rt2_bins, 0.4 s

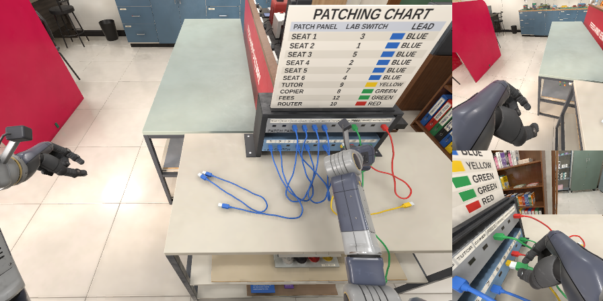R 615 -414 954, 73 -7 -68, 0 -99 10, 1, tips 17 35 125, 17 58 126, 6 45 63, -10 43 56, -22 42 51. L 457 370 1063, 28 -45 -85, -85 -53 0, 15, tips 15 -26 124, 15 -68 126, 6 -43 74, -10 -40 66, -21 -39 60. Base. Head 0 47. Camera 113 0 1493, 68 0 -73, 0 -100 0

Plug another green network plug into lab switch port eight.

0 157 127 90 128 131 128 255 129 132 126 129 125 126 128 128 128 128 128 128 128 128 128 128 128 128 128 128 128 214 128 128 128 128 128 128 128 128 128 128 128 128 128 128 128 128 128 128 128 128
